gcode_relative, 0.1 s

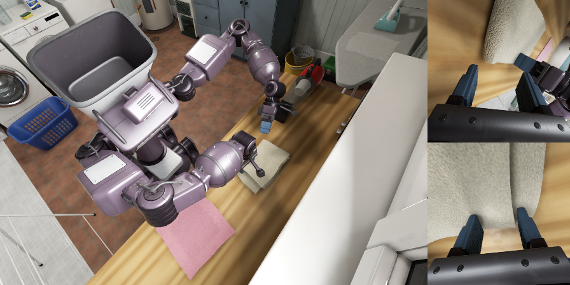R 645 148 27, 1 5 -100, -14 -99 -5, 54. L 630 320 74, 23 -67 -71, 23 -67 71, 60. Camera 879 -204 820, -43 37 -82, 76 64 -11

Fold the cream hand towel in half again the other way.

T1 G91 G1 X0.1 Y2.3 Z-0.3 A0.0 B0.0 C0.0 S50.7
